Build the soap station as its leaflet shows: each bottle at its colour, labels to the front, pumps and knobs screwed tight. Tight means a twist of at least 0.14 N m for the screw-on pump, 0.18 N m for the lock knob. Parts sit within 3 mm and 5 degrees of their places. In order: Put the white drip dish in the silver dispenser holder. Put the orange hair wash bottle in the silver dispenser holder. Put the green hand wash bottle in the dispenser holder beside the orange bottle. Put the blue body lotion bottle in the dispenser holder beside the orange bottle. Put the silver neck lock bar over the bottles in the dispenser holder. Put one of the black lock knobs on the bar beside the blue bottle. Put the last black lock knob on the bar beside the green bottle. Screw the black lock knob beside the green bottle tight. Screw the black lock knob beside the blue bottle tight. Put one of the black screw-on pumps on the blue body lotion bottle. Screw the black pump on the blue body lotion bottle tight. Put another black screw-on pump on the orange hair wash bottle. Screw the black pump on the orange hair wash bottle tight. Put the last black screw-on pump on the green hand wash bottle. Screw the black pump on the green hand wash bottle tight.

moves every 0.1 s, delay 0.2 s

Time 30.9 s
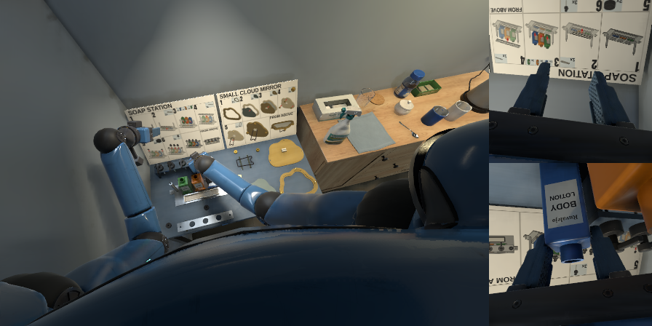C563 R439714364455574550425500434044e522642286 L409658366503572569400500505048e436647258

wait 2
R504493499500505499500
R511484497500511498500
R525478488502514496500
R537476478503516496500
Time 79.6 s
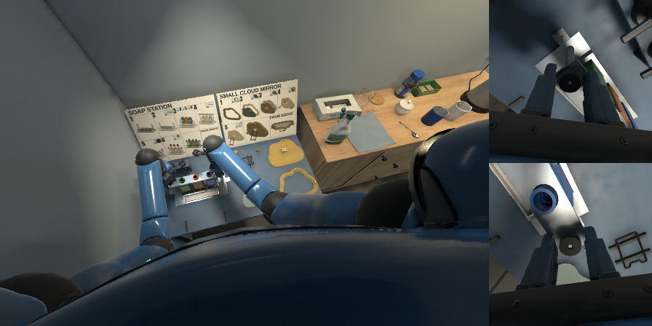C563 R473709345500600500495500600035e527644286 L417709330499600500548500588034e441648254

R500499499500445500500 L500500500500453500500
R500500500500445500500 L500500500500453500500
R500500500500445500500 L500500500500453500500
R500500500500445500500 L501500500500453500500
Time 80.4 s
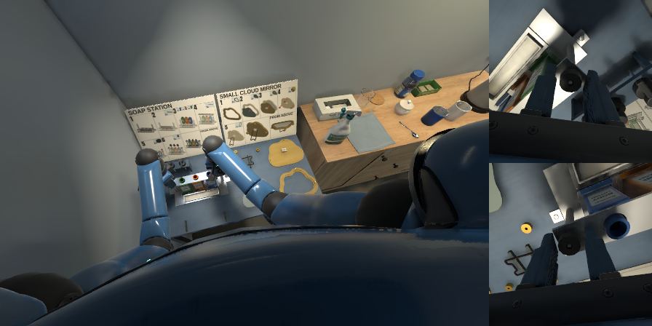C563 R473709345500600500401500484035e527644286 L417709330500600500419500558034e441648254

R500500500500446500500 L500499500501453500500
R500500499500445500500 L500499500501453500500
R501500499500445500500 L500500499500454500500
R501500500500445500500 L500500500500453500500
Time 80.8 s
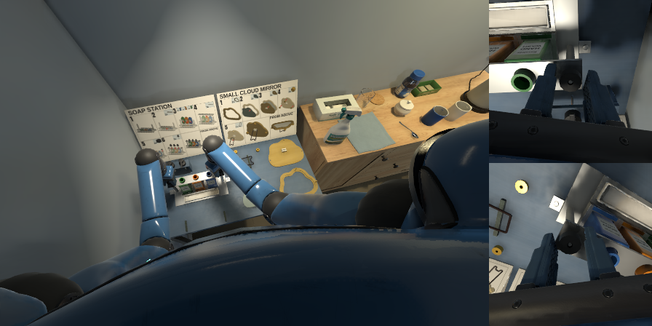C563 R473709345500600500446500416035e527644286 L417709330500600500401500490034e441648254

R500500500500445500500 L500500500500453500500
R500499500500445500500 L500500500500453500500
R500499500500445500500 L500500500500453500500
R500500500500445500500 L500500500500453500500
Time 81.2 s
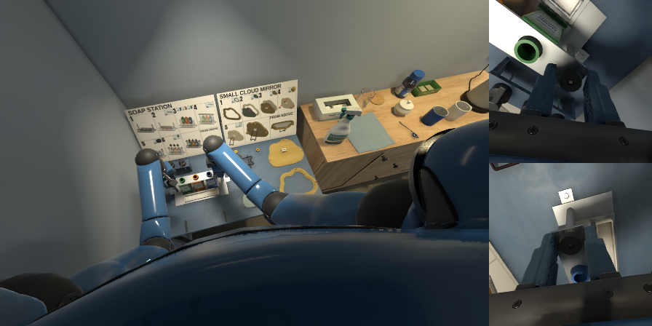C563 R473709344499600500528500404035e527644286 L417709330500600500432500427034e441648254

R500500500500445500500 L500499500500453500500
R500499500500445500500 L500499500500453500500
R500499500500445500500 L500499500501453500500
R500500500500449500481 L500500499501456500481
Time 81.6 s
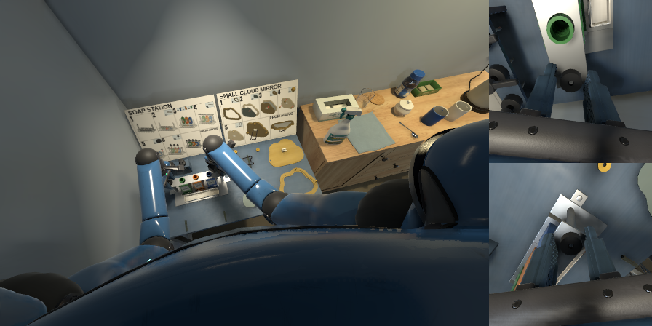C563 R473709345500600499585500448035e527644286 L417709330500600499489499401034e441648254

R500500500500468500500 L500500499500472500500
R500500500500487500500 L500500500500489500500
hold
hold
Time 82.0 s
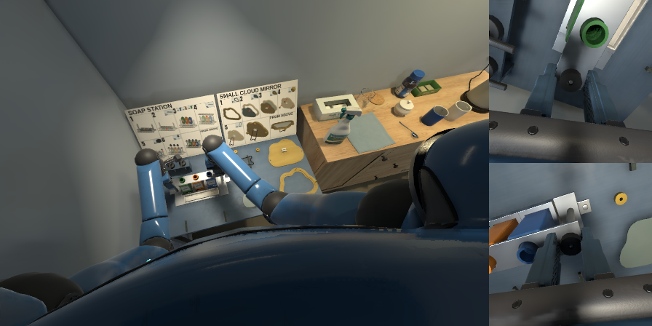C563 R473709345500600499599500514028e527643286 L417709330500600500547500412034e441648254

hold
hold
R499500499500500501490 L500500500
L500500500500500500490
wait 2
R499500500500525500500 L500500500500520500500
R499500500500549500500 L500500500500540500500
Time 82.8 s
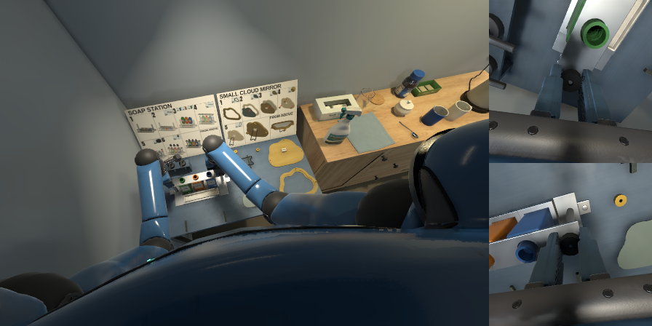C563 R473709345500600500599500517023e527643286 L417709330500600500549500413022e440648254

R499500500501557500500 L500500500500546500500
R499500500501558500500 L500500500500546500500
R499500500500559500500 L500500500500546500500
R499500500500559500500 L500500500500547500500
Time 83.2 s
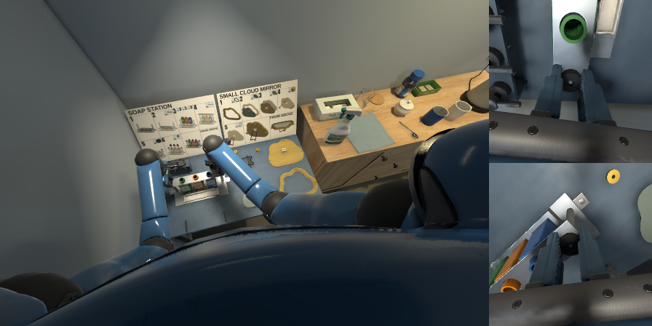C563 R473709345500600499596500471023e527643286 L417709330500600500512500401022e440648254

R499500500500558500500 L500500500500547500500
R499500500500558500500 L500500500500546500500
R499500500500558500500 L500500500499546500500
R499500500501559500500 L500500500499547500500
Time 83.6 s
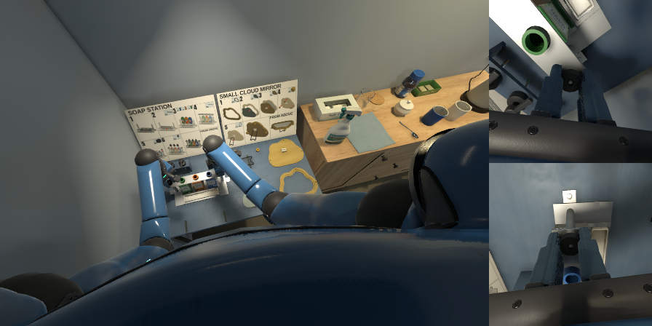C563 R473709345500600499528499404023e527644286 L417709330500600500437500423022e440648254

R499500500501559500500 L500500500500547500500
R499500500500558500500 L500500500500547500500
R499500500500558500500 L500500500500546500500
R499500500500558500500 L500500500500546500500
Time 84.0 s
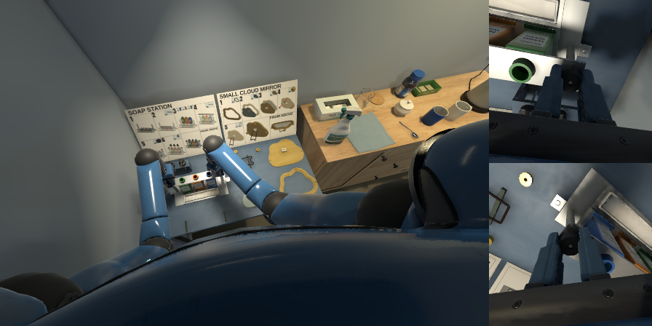C563 R473709344500600500443500418023e527644286 L417709330500600500401500483022e440648254

R499500501500558500500 L500500500500547500500
R499500501500558500500 L500500500500547500500
R499500501500559500500 L500500500500547500500
R499499501500558500500 L500500500500546500500
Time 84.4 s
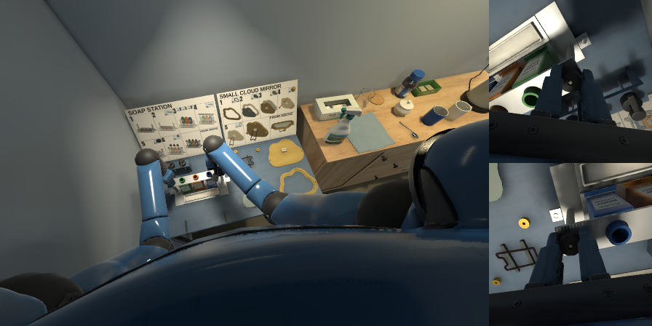C563 R473709344499600500400499491023e527644286 L417709330500600500414500551022e440648254

R499499500500558499500 L500500500500546500500
R499500500500557499500 L500500500500546500500
R499500500500550500500 L500500500500544500500
R500499500500542500500 L500500500500540500500
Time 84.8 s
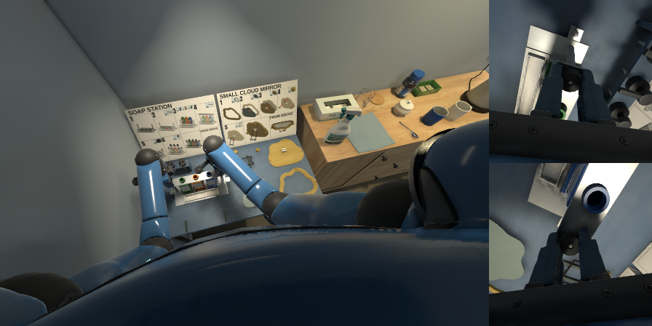C563 R473709344500600500430500572023e527644286 L417709330500600500469500595022e440648254

R500499500500535500500 L500500500500534500500
R500499500500528500500 L500500500500528500500
R500500500500517500500 L500500500500517500500
L500500500
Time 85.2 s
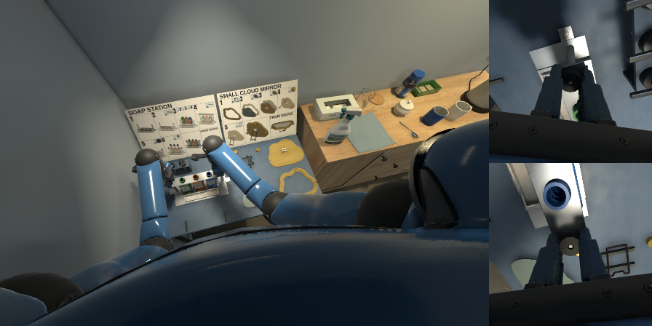C563 R473709344500600500488500599024e527644286 L417709330500600500527500596022e441648254

hold
hold
L500500500500509500500
L500500500500515500500
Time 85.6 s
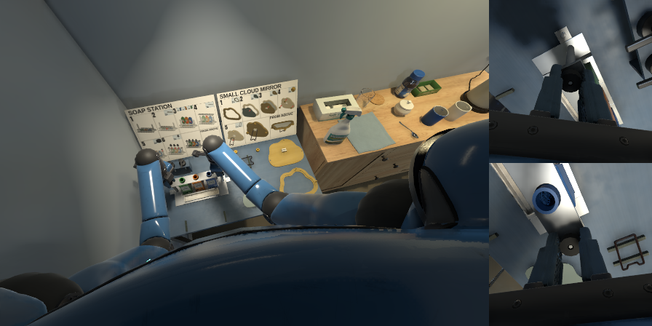C563 R473709345500600500502500600024e527644286 L417709330500600500541500591023e441648254

L500500500500511500500
hold
hold
R500500500500501500514 L500500500500501500514
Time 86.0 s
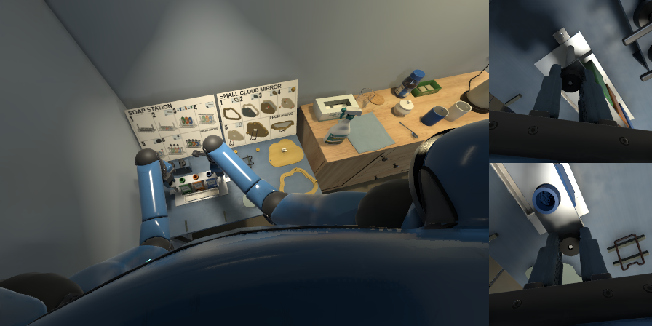C563 R473709345500600500502500600024e527644286 L417709330500600500553500585024e441648254

R500500500500501500510 L500500500500500500510
hold
hold
hold
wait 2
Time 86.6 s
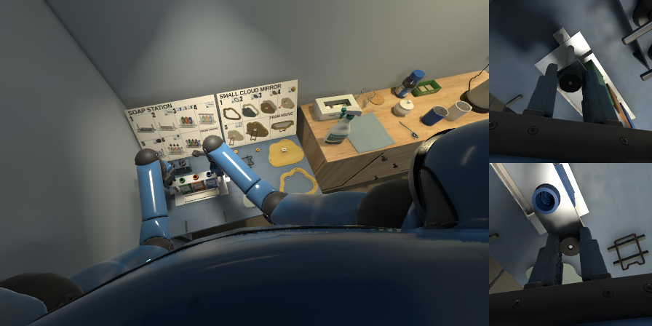C563 R473709345500600500503500600024e527644286 L417709330500600500553500585034e441648254

hold
R500497500 L500497500
R500488500 L500487500
R501480500501498500500 L500478500500498500500
